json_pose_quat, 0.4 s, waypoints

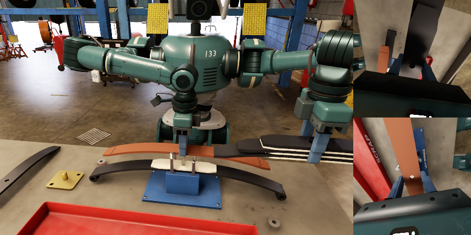R 382 2 167, 0 -1 -100, -100 -2 0, 45. L 497 285 263, 0 0 -100, 100 2 0, 45. Base. Camera 934 64 540, -88 -13 -45, -15 99 0
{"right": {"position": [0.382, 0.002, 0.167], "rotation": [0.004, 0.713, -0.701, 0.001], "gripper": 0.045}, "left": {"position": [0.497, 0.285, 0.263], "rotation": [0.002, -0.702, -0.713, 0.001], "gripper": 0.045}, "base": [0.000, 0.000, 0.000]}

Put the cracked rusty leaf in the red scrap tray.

{"right": {"position": [0.421, -0.014, 0.198], "rotation": [0.000, 0.713, -0.701, 0.001], "gripper": 0.033}, "left": {"position": [0.495, 0.284, 0.272], "rotation": [0.001, -0.701, -0.713, 0.000], "gripper": 0.033}}
